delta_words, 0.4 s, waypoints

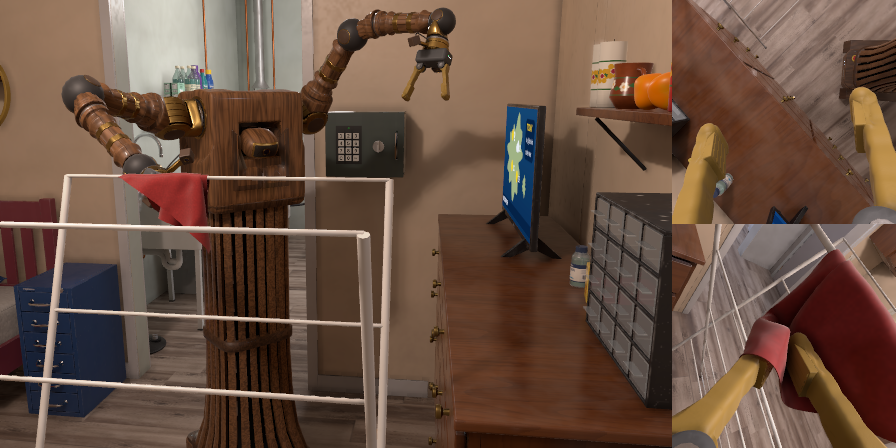R -286 197 1123, 62 24 -74, -60 -47 -65, 1. L 233 -7 1605, -24 91 -34, -80 1 60, 100. Camera 1427, 0 20 98, 100 1 0

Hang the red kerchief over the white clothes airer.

R right 0 tipaway 0 open 40 L down 1 tipaway 0
